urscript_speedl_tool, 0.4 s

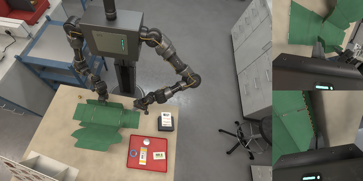R -275 1128 442, -4 96 -28, 14 28 95, 3. L -23 1067 358, -62 76 -19, -78 -61 11, 0. Base. Camera 2036, 0 89 45, 100 0 0

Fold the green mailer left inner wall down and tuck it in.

speedl(in_tool([0.032, 0.029, 0.000, 0.52, -0.03, 0.00]), a=5) # right
rq_move(255) # right
speedl(in_tool([0.001, -0.103, -0.019, -0.10, 0.11, -0.03]), a=5) # left
rq_move(254) # left
set_base([0.000, 0.000, 0.000])
